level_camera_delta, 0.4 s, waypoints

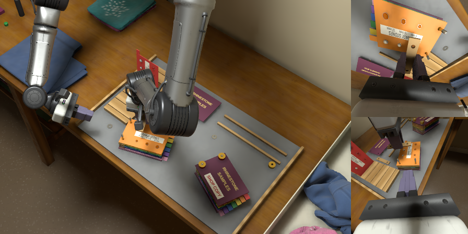R -277 1235 892, 92 37 -14, -15 0 -99, 0. L -100 1260 904, 1 100 0, -97 1 25, 19. Base. Camera 2185, 0 81 58, 100 0 0

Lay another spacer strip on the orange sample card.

R500500500500500500500 L440509488501507500481 B500500500
